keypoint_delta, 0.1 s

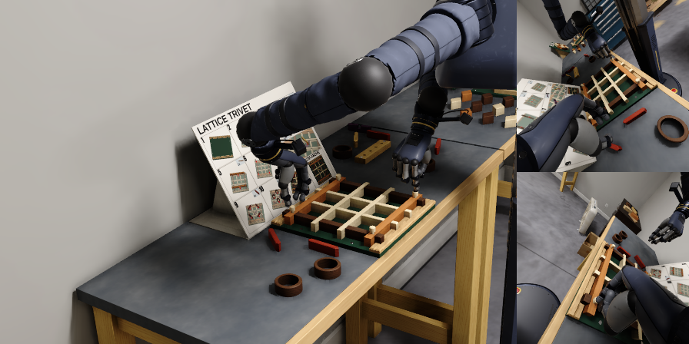R 347 800 1723, 0 100 -1, -64 -1 -77, 0, tips 21 44 80, 18 46 124, 6 43 74, -10 41 66, -23 39 60. L 37 723 1532, 0 100 0, -63 0 -78, 23, tips 15 -28 124, 24 -66 126, 6 -66 126, -10 -40 66, -21 -39 59. Base. Camera 866, -2 39 92, 100 6 0

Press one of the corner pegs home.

R500506501501500500501500500t500500500i499502501m500500500r500500500l501500501 L500500500497500497502500504t500500500i500500500m500499500r500499500l500500499 B500500500
